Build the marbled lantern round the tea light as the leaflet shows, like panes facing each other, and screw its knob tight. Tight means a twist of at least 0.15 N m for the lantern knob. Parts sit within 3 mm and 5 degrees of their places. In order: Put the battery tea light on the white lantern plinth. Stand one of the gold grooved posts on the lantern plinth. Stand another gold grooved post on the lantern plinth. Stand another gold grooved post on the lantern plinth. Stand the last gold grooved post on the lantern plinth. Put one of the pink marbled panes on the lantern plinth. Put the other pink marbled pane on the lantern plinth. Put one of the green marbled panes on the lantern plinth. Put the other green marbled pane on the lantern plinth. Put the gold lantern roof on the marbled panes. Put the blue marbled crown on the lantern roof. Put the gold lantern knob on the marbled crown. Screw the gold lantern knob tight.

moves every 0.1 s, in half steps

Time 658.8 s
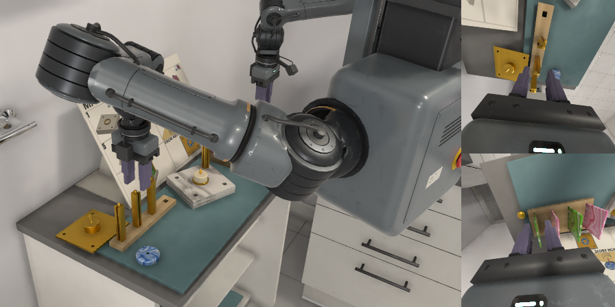C533 R536672589500600501451501413028e604582572 L459673479500600501587500452035e453572413

L493500492e502492497
Le501498503
L502500501
L500502500
L499520502499498502500e493522505
L497540501e487544506
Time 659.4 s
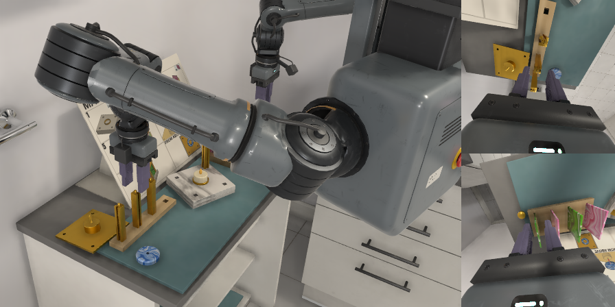C533 R536672589500600501451501413028e604582572 L458674479500600501588501452035e452573412

L499546502500498500500e491538508
L499540502
L499526502500500500500
L502514501
L501506503
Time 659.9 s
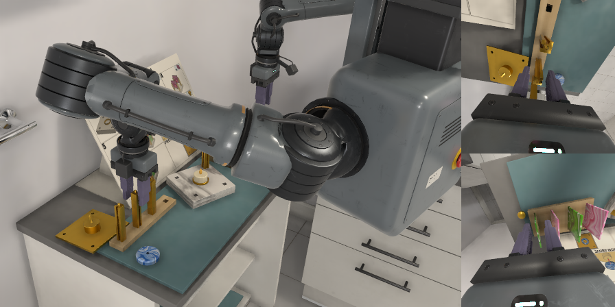C533 R536672589500600501451501413028e604582572 L458684479500600501588500453035e451580414

L500502500
hold
L500500500500500500466
hold
hold
hold
